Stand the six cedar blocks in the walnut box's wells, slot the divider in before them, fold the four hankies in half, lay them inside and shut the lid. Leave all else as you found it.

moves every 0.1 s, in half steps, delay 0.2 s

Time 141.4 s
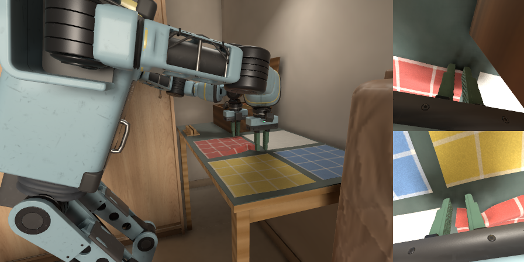C514 R556571440500600500403500477028e526499371 L542573499500600500597500523020e470510524

R488496530 L503498484
R485502537 L502502482
R486504535 L501502484
R493512521 L501502490
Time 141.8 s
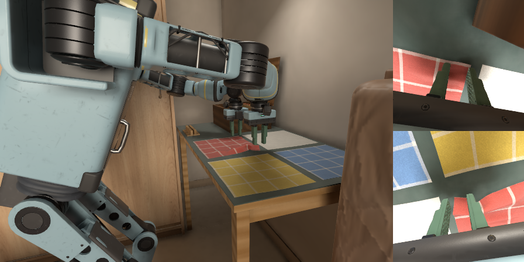C514 R555567443500600500403500477028e525497374 L543572496500600500597500523028e471509524

R498520506 L501502496
R501524498 L501504498
R501524498 L500504500
R500518500 L499506502
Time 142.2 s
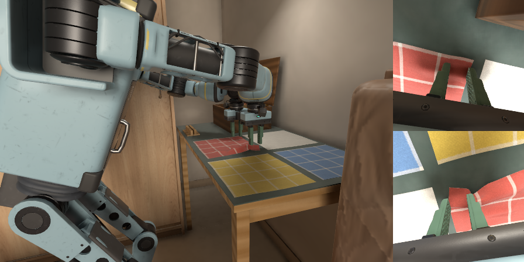C514 R553569448500600500403500477028e522498379 L543572494500600500597500523028e472510523

R500512500 L499508502
R500510500 L500510500
R500510500 L500510500
R501506496
